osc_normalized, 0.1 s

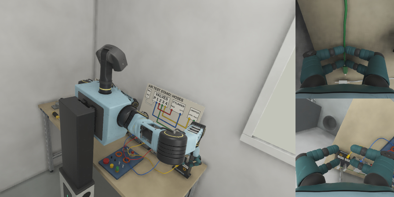R 270 -450 220, 0 0 -100, -50 87 0, 22, tips 19 -19 109, 19 19 109, -19 19 109, -19 -19 109. L 553 247 -6, 0 -1 -100, -100 -1 0, 0, tips 19 7 110, 19 -8 110, -19 -8 111, -19 8 111. Base. Camera -439 -681 856, 72 57 -39, 66 -73 15

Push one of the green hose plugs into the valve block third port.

[0.003, -0.001, -0.001, 0.000, 0.000, 0.000, 0.60, 0.000, 0.000, 0.000, 0.000, 0.000, 0.000, 0.000, 0.000, 0.000, 0.000, 0.000, 0.000, 0.002, 0.000, 0.023, 0.000, 0.000, 0.000, 0.99, 0.000, -0.007, -0.004, 0.000, 0.012, -0.007, 0.000, 0.010, -0.007, 0.000, -0.010, -0.007, 0.000, 0.000, 0.000]
